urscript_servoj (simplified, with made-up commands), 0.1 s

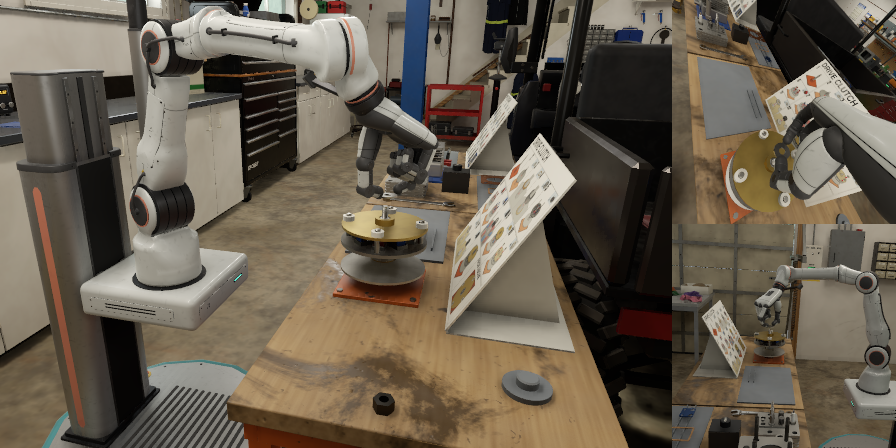R joints 24 9 86 11 89 -101, 598 -86 165, -3 4 -100, 71 71 1, 14, tips 24 41 155, 25 88 157, 9 64 89, -14 61 79, -32 59 72. Torso joints 317. Base. Camera 718 -954 419, -23 91 -33, 97 25 1
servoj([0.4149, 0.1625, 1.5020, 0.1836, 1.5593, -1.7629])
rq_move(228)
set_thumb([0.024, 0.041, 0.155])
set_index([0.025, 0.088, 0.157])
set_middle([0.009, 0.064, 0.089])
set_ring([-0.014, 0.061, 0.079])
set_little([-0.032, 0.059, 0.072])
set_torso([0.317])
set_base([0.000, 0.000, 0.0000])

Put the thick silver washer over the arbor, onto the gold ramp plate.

servoj([0.4315, 0.1689, 1.5097, 0.1760, 1.5536, -1.7741])
rq_move(255)
set_thumb([0.024, 0.047, 0.153])
set_index([0.026, 0.083, 0.154])
set_middle([0.009, 0.065, 0.089])
set_ring([-0.014, 0.062, 0.079])
set_little([-0.031, 0.059, 0.072])
set_base([0.000, 0.000, -0.0002])
